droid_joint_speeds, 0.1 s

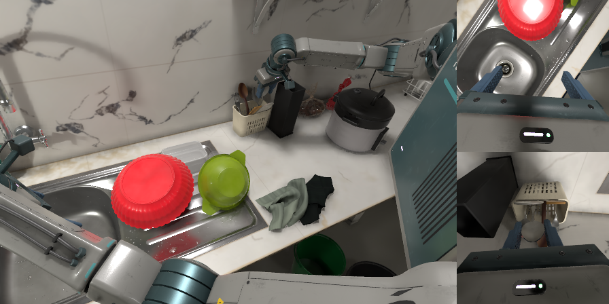R joints -8 67 113 -137 89 -120, 452 -574 1004, 18 -33 -93, 64 75 -14, 39. L joints 52 -2 56 29 -112 87, 733 124 1031, -12 -45 -88, -97 26 0, 110. Torso joints 860. Camera 344 347 1523, 17 -72 -67, -95 -31 9

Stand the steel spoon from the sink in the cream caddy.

[0.01, -0.07, -0.05, -0.06, -0.01, -0.05, 0.68, 0.00, 0.00, 0.00, 0.00, 0.00, 0.00, 0.00, 0.000]
